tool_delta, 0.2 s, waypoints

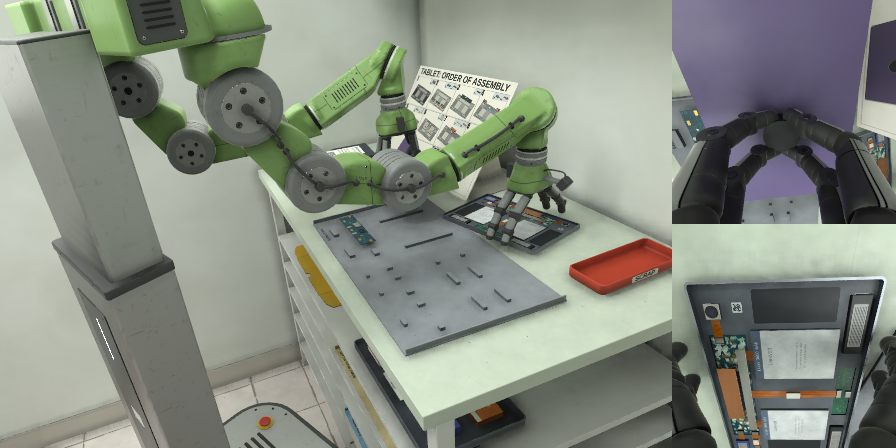R 350 530 944, 0 100 0, -82 0 -57, 126, tips 18 -96 132, 18 96 133, -18 96 133, -18 -95 133. L 107 437 1130, 5 100 -4, 98 -4 20, 4, tips 21 6 144, 18 -14 143, -18 -7 146, -18 3 146. Base. Camera 540, -6 45 89, 99 12 0

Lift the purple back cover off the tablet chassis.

R501500504500500500500i500500500m500500500r500499499 L500500500500500500496t497482490i500522489m500535478r500467478 B500500500
